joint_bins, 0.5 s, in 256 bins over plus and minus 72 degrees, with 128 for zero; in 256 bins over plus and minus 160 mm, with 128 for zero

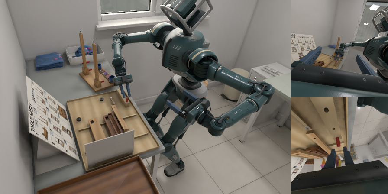R joints 74 38 -88 110 -87 45 -26, 405 24 89, 0 71 -71, -100 -1 0, 24. L joints 88 114 -99 108 8 78 -103, 302 380 302, 34 -93 14, -94 -35 0, 110. Torso joints 355. Base. Camera 781 984 876, -37 -70 -61, -90 42 6

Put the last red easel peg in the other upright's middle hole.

125 127 126 126 125 126 126 56 128 128 128 128 128 128 128 255 128 128 128 128
